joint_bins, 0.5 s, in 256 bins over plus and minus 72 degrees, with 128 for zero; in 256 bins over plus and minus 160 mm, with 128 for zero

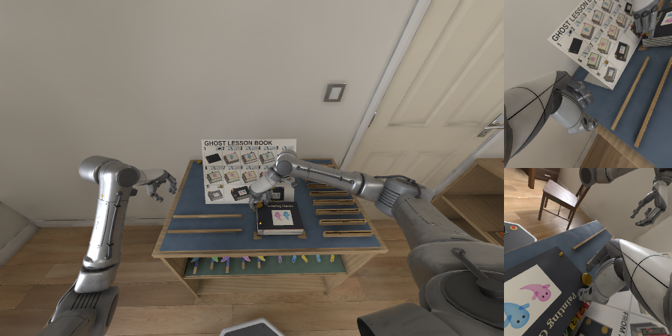R joints 45 50 -52 108 90 -65 -43, 556 -140 867, 0 0 -100, -12 99 0, 26, tips 14 22 134, 17 80 135, 7 47 79, -11 44 71. L joints 27 20 -4 116 41 -101 -11, 617 224 954, 0 0 -100, -74 67 0, 33, tips 15 -26 135, 26 -75 135, 7 -75 136, -11 -43 71. Torso joints 760. Base. Head -12 41. Camera 138 -17 1466, 73 -15 -67, -20 -98 0

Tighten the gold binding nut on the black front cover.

129 129 129 129 129 127 129 74 127 126 128 128 131 128 128 128 128 128 128 128 128 128 128 128 128 128 128 81 128 128 128 128 128 128 128 128 128 128 128 128 128 128 128 128 128 128
